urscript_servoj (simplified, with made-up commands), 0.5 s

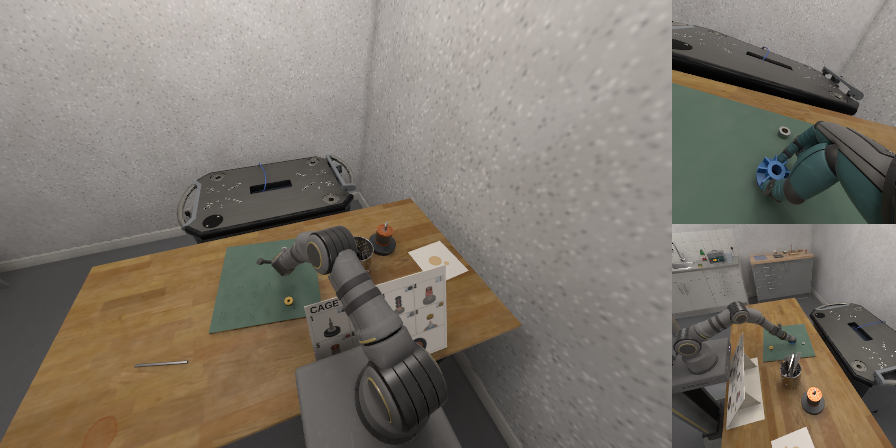R joints -10 66 16 83 64 -26 -23, 611 188 37, 20 33 -92, 87 -49 1, 16, tips 13 18 105, 13 57 106, 6 37 54. Torso joints 592. Base. Camera 18 135 817, 67 -21 -71, -30 -95 0
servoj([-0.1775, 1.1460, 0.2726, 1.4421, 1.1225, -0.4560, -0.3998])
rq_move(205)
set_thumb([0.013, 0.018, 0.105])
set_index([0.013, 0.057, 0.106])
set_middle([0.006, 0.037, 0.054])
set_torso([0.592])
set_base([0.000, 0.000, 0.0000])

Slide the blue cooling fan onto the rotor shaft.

servoj([0.0288, 0.8710, 0.3482, 1.8336, 0.5918, -0.6832, 0.0774])
rq_move(252)
set_thumb([0.014, 0.034, 0.101])
set_index([0.014, 0.040, 0.101])
set_middle([0.006, 0.038, 0.053])
set_base([0.000, 0.000, -0.0001])
